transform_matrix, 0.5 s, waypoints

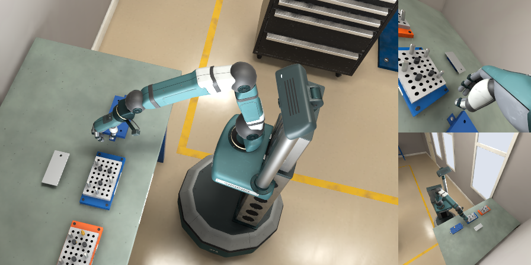R 545 261 968, 1 1 -100, 90 45 1, 16, tips 15 31 125, 24 62 126, 7 62 125. Base. Camera 111 931 2451, 7 -48 -87, -94 -33 10
matrix: -0.446 0.895 0.007 0.545 0.895 0.446 0.006 0.261 0.002 0.009 -1.000 0.968; gripper: 0.016; thumb: 0.015 0.031 0.125; index: 0.024 0.062 0.126; middle: 0.007 0.062 0.125
base: 0.000 0.000 0.000

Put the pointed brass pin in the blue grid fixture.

matrix: -0.185 0.983 0.006 0.542 0.983 0.185 0.005 0.105 0.004 0.007 -1.000 0.957; gripper: 0.017; middle: 0.007 0.062 0.126
